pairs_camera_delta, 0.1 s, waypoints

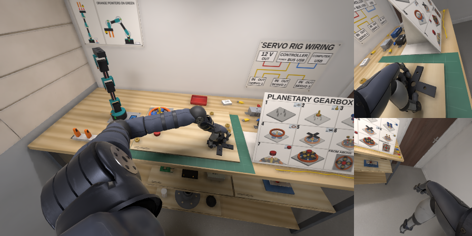R 534 353 12, 0 77 64, 79 -40 47, 96, tips 15 -12 123, 21 106 124, 4 106 125, -13 107 122, -28 104 102. L 205 133 684, 12 88 46, -89 30 -35, 30, tips 16 -17 107, 16 -80 109, 6 -44 74, -10 -40 66, -21 -39 60. Base. Head 52 40. Camera 547, 0 -77 -64

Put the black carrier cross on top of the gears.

R: position x=+0 y=+0 z=+0 | L: position x=+0 y=+3 z=+2 rotation rx=+0.1 ry=-0.7 rz=+0.1 grip=+1 thumb thumb_x=+0 thumb_y=+1 thumb_z=+0 index index_x=+0 index_y=+1 index_z=+0 middle middle_x=+0 middle_y=+0 middle_z=-1 ring ring_x=+0 ring_y=+0 ring_z=-1 little little_x=+0 little_y=+0 little_z=-2 | base forward=+0 left=+0 turn_left=+0.0
